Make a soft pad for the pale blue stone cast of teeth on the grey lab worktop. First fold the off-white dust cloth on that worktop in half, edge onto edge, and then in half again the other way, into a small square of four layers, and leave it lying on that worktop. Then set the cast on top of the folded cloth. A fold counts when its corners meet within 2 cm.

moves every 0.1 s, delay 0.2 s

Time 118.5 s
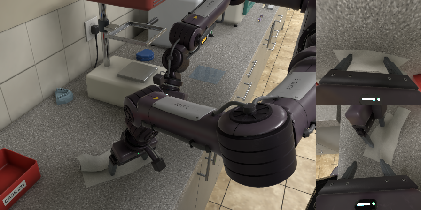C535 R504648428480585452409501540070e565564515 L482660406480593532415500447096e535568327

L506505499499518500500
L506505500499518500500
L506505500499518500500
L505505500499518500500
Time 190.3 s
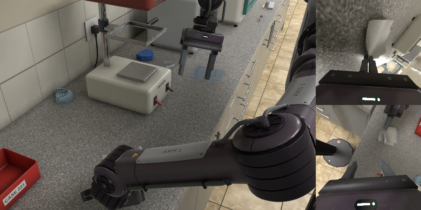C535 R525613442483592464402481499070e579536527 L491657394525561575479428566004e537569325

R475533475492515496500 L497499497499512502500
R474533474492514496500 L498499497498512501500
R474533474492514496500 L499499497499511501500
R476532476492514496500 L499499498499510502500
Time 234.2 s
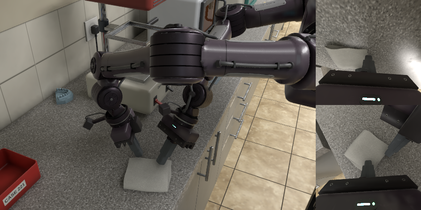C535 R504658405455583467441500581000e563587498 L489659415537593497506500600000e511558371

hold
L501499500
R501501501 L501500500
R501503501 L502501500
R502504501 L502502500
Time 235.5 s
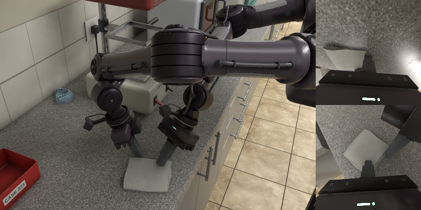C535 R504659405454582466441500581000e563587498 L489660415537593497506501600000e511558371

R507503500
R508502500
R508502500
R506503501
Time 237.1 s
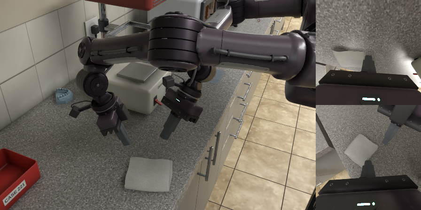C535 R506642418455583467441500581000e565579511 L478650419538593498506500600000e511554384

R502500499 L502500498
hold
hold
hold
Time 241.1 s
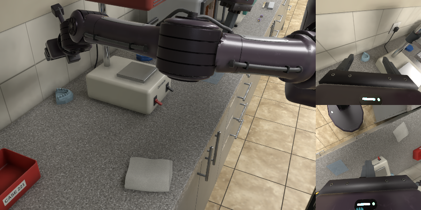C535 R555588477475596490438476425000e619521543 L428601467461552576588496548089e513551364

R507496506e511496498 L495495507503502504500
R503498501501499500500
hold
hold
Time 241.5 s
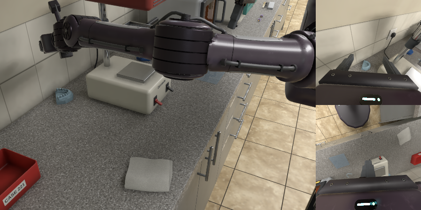C535 R558586481475597491445479419000e626519543 L425599471461547579590500544089e512553368

hold
hold
L501499499
hold
L501498499
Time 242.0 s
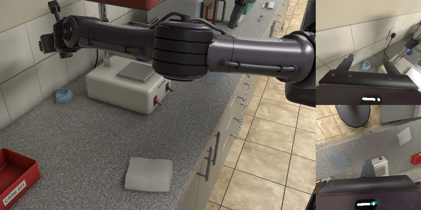C535 R558586481475597492445479419000e626519543 L425599471461547579590500544089e512553367

hold
hold
hold
R502501500 L502501500
R501505500e498506500 L502505500e499507504
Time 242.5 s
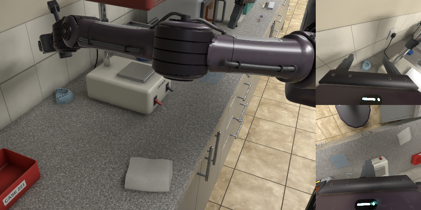C535 R558586480475597492445479419000e625519543 L425598471461547579590500544089e512553367

R501511500e498512500 L502510500e499512504
R501516500e498517500 L501515500e499518504
R501520500e498520500 L501519500e499521504
R502524500e497522501 L502524500e499524504
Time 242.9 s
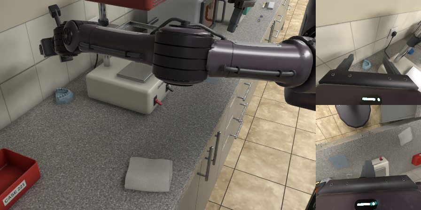C535 R558591480475597492445479419000e625523543 L425603471461547579590500544089e512558367

R502524500e497521501 L502523500e499524504
R501519500e498519500 L501519499e499521504
R502518500e498519500 L501517499e499520504
R502517500e498519500 L502516500e499520504
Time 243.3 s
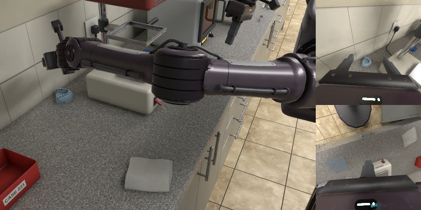C535 R558601481475597492445479419000e625532543 L425613471461547579590500544089e512567367

R501517500e499519499 L502517500e499520504
R501520500e498521499 L502520500e499522504
R502522500e498522500 L502521500e499523504
R501519500e498520500 L501519500e499522504
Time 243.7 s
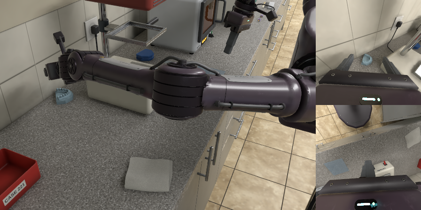C535 R558609481475597492445479419000e625541543 L425622471461547579590500544089e512576368

R501518500e498519500 L501518500e499521504
R502518499e498519500 L502517500e499520504
R502518499e499519500 L502517500e499520504
R501519500e498520500 L501518499e499521504
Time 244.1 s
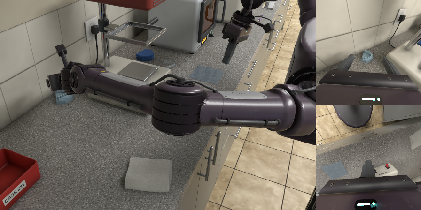C535 R558618480475597492445479419000e625550543 L425631471461547579590500544089e512584368

R501520500e498520500 L501519499e499521504
R501519500e499520500 L501519500e499521504
R502519500e499520500 L502518500e499521504
R502518500e499520500 L502517500e499521503
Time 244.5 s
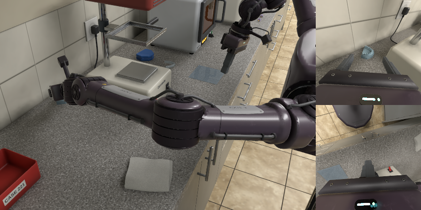C535 R558627480475597492445479419000e625559543 L425640471461547579590500544089e512593368

R501514500e500519499 L502513500e500519503
R501508500e500513499 L501508500e500513503
Re499505499 Le499506504
hold
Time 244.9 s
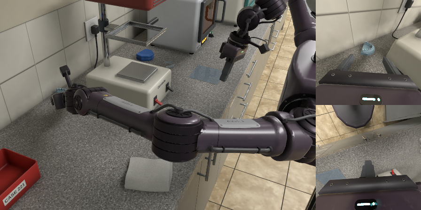C535 R558633481475597492445479419000e625566543 L425646471461547579590500544089e512600367

hold
hold
L501502501
L497507509
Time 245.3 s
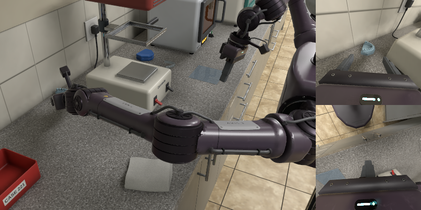C535 R558633480475597492445479419000e626566543 L425646471461547579590500544089e512600368

L492513519
L489517525
L489517525
L491513521499499500500
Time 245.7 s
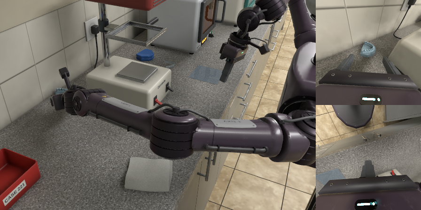C535 R558633480475597492445479419000e625566543 L421651478461547579590500544089e510604377

L493508516
L495505513500500500500
L496505512
L495503512
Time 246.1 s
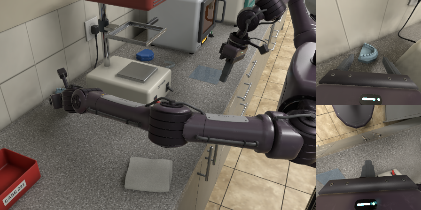C535 R558633481475597492445479419000e626566543 L417656486461548579590500544089e510609390

L496503510
L499501506
L501500501
hold
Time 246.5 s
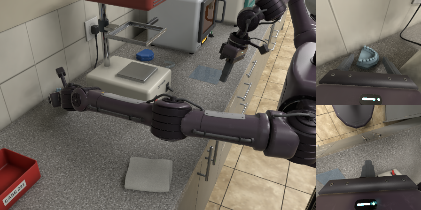C535 R558633481475597492445479419000e626566543 L415658491461548579590500544089e511613398

hold
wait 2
L502499498
hold
L502499498
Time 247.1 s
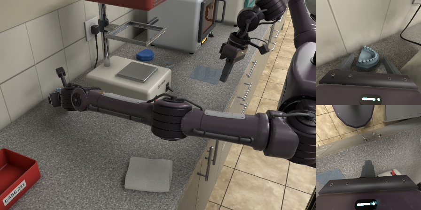C535 R558633481475597492445479419000e626566543 L415658491461547579590500544089e511613398

hold
hold
L500499503500500500493
L498499506
L499499507
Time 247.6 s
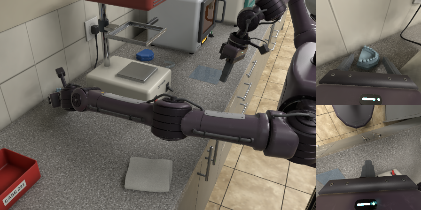C535 R558633481475597492445479419000e626566543 L415658490461547579590500544089e512613400

L500499505
hold
hold
hold
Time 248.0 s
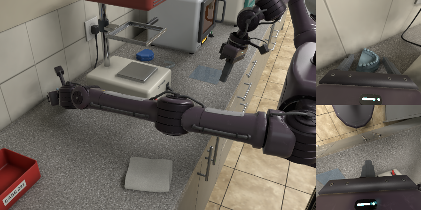C535 R558633481475597492445479419000e626566543 L413658494461548579590500544089e515617409

hold
L504499498500500500493
L504499499500500500493
L503498498500500500493
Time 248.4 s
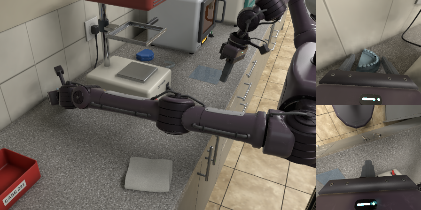C535 R558633481475597492445479419000e626566543 L413658494461547579590500544078e514617409

L504499498500500500493
L504499498500500501493
L503498498501500501493
L503498498500500500493
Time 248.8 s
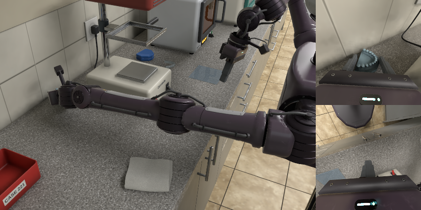C535 R558633481475597492445479419000e626566543 L413658494461548579590500544065e514617409

hold
L504498499500500500493
L504498498
hold
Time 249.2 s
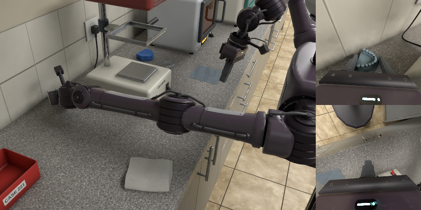C535 R558633481475597492445479419000e626566543 L413658494461548579590500544064e515618410

hold
hold
hold
L505491496
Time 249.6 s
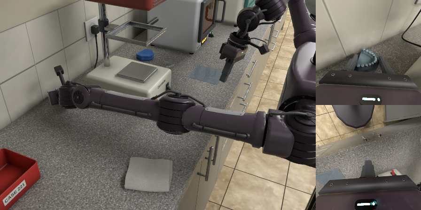C535 R558633481475597492445479419000e626566543 L413658494461548579590500544064e515617410

L506484493
L507481488
L509482486
L510483486
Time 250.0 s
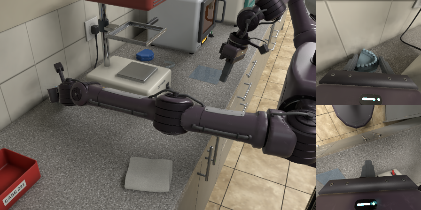C535 R558633481475597492445479419000e626566543 L414653492461547579590500544064e512611400

L509485487
L506491492
hold
hold
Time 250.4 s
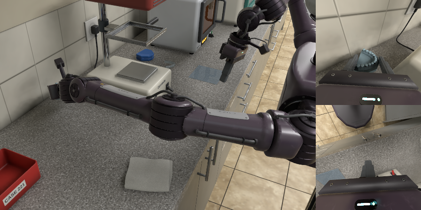C535 R558633480475597492445479419000e626566543 L417647486461547579590500544064e510605390

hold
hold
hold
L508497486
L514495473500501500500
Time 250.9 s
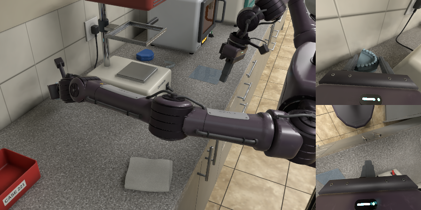C535 R558633481475597492445479419000e626566543 L417647487461548579590500544064e510605390

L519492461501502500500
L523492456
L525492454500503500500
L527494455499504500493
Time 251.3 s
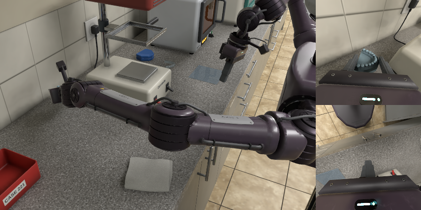C535 R558633481475597492445479419000e626566543 L423645474462547580590500543064e512601369

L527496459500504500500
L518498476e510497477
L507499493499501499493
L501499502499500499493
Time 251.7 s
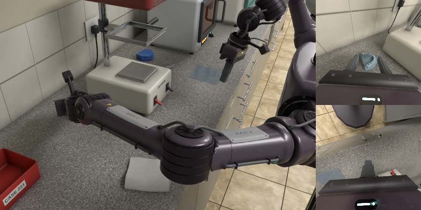C535 R558633480475597492445479419000e625566543 L434643456465546581592500539054e518599350

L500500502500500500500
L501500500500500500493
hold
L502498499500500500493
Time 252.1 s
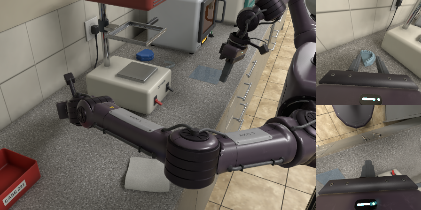C535 R558633481476597492445479419000e625566543 L434643456466547581592500539040e518599351

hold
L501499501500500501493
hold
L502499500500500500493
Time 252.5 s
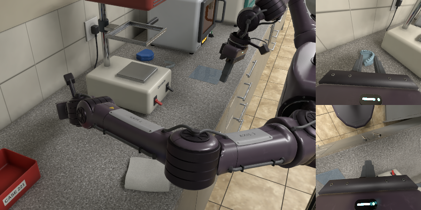C535 R558633480475597492445479419000e625566543 L434643455466547581592500539026e518599351

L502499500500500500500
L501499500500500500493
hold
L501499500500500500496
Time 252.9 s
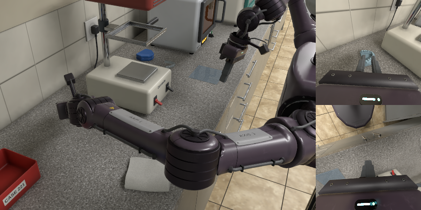C535 R558633480475597492445479419000e625566543 L434643456465547581592500539012e518599351

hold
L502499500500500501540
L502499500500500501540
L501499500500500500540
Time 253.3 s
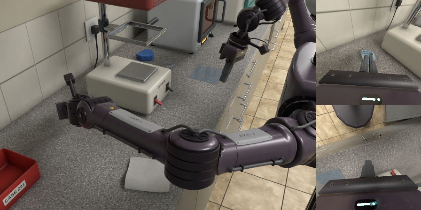C535 R558633480475597492445479419000e625566543 L434643456465547581592500539004e518599351

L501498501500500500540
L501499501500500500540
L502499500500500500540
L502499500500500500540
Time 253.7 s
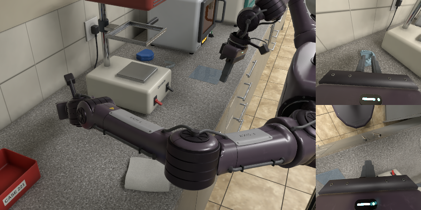C535 R558633480475597492445479419000e625566543 L434643456465547581592501539032e518599351

L501498500500500500540
L501498500500500500540
L501499500500500500540
hold
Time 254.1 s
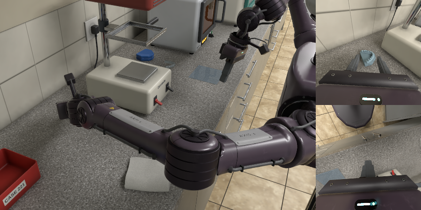C535 R558633480475597492445479419000e625566543 L434643456465547581592500539068e518599351

hold
hold
hold
hold
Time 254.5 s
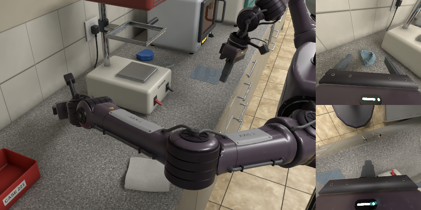C535 R558633480475597492445479419000e625566543 L434643456465547581592500539100e518599351

hold
L502499501
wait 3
L500501505500495500493
L498505510500490500500
L497508515499486500500
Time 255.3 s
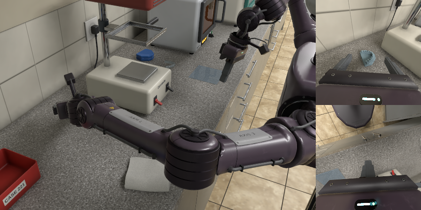C535 R558633480475597492445479419000e625566543 L434643456465547581592500540100e518599351

L496510517499484500500
L497510517499484500500
L497510515499485500500
L497510512500488500500
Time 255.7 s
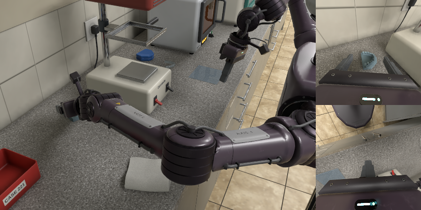C535 R558633480475597492445479419000e625566543 L432647463448548571581500559093e516600357

L497510509500492500500
L496510506500495500500
L497512504500497500500
L497512503500498500500
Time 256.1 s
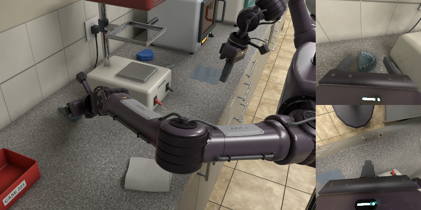C535 R558633481475597492445479419000e625566543 L430652468438548562571500571093e513601363

L497511503500498500500
L499506502
L501501501
hold
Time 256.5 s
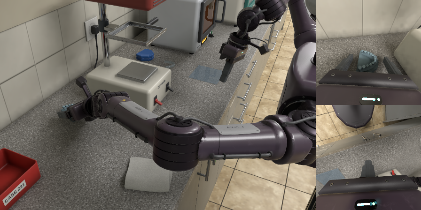C535 R558633481475597492445479419000e625566543 L428658469436549560568500573093e512603366

hold
L501499500500500500460
L501499500500500500460
L501499500500500500460
hold
L502499500500500500460
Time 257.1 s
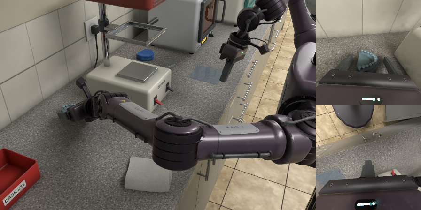C535 R558633481475597492445479419000e625566543 L428658469436549560568500573091e512603366

L502499500500500500460
L501499499500500500490
L501499499500500500490
L501499499500500500490
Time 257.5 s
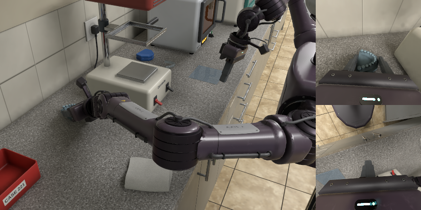C535 R558633481475597492445479419000e625566543 L428658469436549560568500573062e512603366

hold
hold
L501499500
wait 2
L503492498
L506485496
L506482495e503490495
L506484495
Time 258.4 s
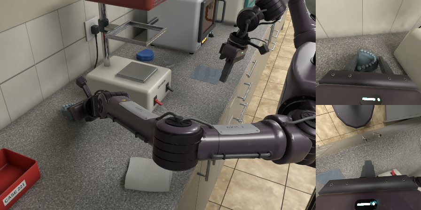C535 R558633481476597492445479419000e625566543 L429655468436549560568500573062e513602364

hold
L502497499
hold
hold
